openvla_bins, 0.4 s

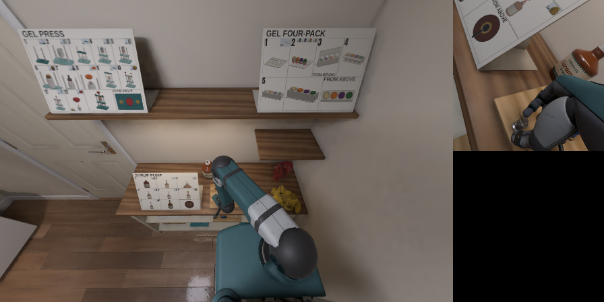R -66 379 1077, 0 63 77, -54 -65 53, 15, tips 15 26 125, 15 69 126, 7 43 74. Base. Camera 1912, 0 -63 -78

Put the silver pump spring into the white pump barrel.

128 128 128 128 128 128 10 128 135 129 128 119 128 128 128 128 128 128 128
